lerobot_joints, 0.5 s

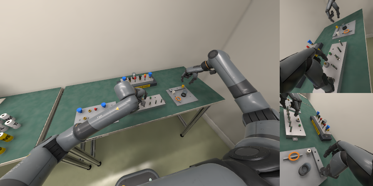R joints 22 66 1 82 91 -80 -40, 580 -483 110, 1 4 -100, 75 66 4, 20, tips 17 21 124, 26 72 125, 6 44 75, -13 40 67. L joints 44 22 -56 113 28 -77 38, 500 -116 71, 4 -5 -100, -74 67 -7, 41, tips 17 -8 117, 27 -87 122, 6 -44 75, -13 -40 67. Torso joints 605. Base. Head -14 45. Camera 130 -19 533, 69 -17 -71, -24 -97 0
{"right_j1.pos": 22.2, "right_j2.pos": 66.3, "right_j3.pos": 1.1, "right_j4.pos": 81.8, "right_j5.pos": 91.1, "right_j6.pos": -79.8, "right_j7.pos": -40.4, "right_grip.pos": 21, "right_thumb_x.pos": 16.7, "right_thumb_y.pos": 21.2, "right_thumb_z.pos": 123.7, "right_index_x.pos": 25.8, "right_index_y.pos": 72.1, "right_index_z.pos": 125.3, "right_middle_x.pos": 5.6, "right_middle_y.pos": 44.0, "right_middle_z.pos": 74.7, "right_ring_x.pos": -13.1, "right_ring_y.pos": 40.3, "right_ring_z.pos": 66.6, "left_j1.pos": 43.9, "left_j2.pos": 21.8, "left_j3.pos": -55.6, "left_j4.pos": 113.1, "left_j5.pos": 27.6, "left_j6.pos": -77.1, "left_j7.pos": 37.9, "left_grip.pos": 42, "left_thumb_x.pos": 17.0, "left_thumb_y.pos": -8.4, "left_thumb_z.pos": 117.4, "left_index_x.pos": 27.3, "left_index_y.pos": -87.1, "left_index_z.pos": 121.9, "left_middle_x.pos": 5.6, "left_middle_y.pos": -44.0, "left_middle_z.pos": 74.6, "left_ring_x.pos": -13.1, "left_ring_y.pos": -40.0, "left_ring_z.pos": 66.8, "t1.pos": 605.2, "forward.pos": 0.0, "left.pos": 0.0, "turn_left.pos": 0.0, "pan.pos": -13.7, "tilt.pos": 44.9}

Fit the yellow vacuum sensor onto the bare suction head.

{"right_j1.pos": 27.5, "right_j2.pos": 61.6, "right_j3.pos": -4.8, "right_j4.pos": 71.5, "right_j5.pos": 84.2, "right_j6.pos": -72.9, "right_j7.pos": -40.1, "right_grip.pos": 21, "right_thumb_x.pos": 16.8, "right_thumb_y.pos": 21.5, "right_thumb_z.pos": 124.2, "right_index_x.pos": 25.5, "right_index_y.pos": 72.3, "right_index_z.pos": 125.2, "right_middle_x.pos": 5.6, "right_middle_y.pos": 44.0, "right_middle_z.pos": 74.8, "right_ring_x.pos": -13.1, "right_ring_y.pos": 40.0, "right_ring_z.pos": 67.1, "left_j1.pos": 36.6, "left_j2.pos": 38.5, "left_j3.pos": -42.5, "left_j4.pos": 127.1, "left_j5.pos": 40.0, "left_j6.pos": -78.9, "left_j7.pos": 29.7, "left_grip.pos": 22, "left_thumb_x.pos": 18.0, "left_thumb_y.pos": -20.4, "left_thumb_z.pos": 107.0, "left_index_x.pos": 26.7, "left_index_y.pos": -74.3, "left_index_z.pos": 108.0, "left_middle_x.pos": 5.6, "left_middle_y.pos": -44.0, "left_middle_z.pos": 74.7, "left_ring_x.pos": -13.1, "left_ring_y.pos": -40.0, "left_ring_z.pos": 65.8, "t1.pos": 606.1, "forward.pos": 0.0, "left.pos": 0.0, "turn_left.pos": 0.0, "pan.pos": -13.6, "tilt.pos": 44.9}
